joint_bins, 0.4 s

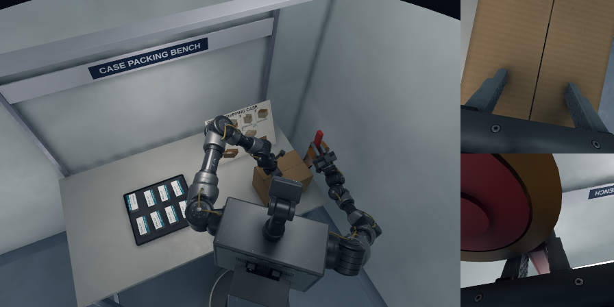R joints 40 27 -61 70 23 29 50, 704 -132 328, 66 66 37, -68 73 -9, 22. L joints 95 11 -124 100 -36 -17 -53, 546 23 208, 30 -32 -90, -73 -68 0, 76. Torso joints 853. Base. Camera -332 51 1649, 53 14 -83, 28 -96 2

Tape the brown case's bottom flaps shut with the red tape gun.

128 127 128 125 128 130 128 0 128 128 128 128 128 128 128 181 128 128 128 128
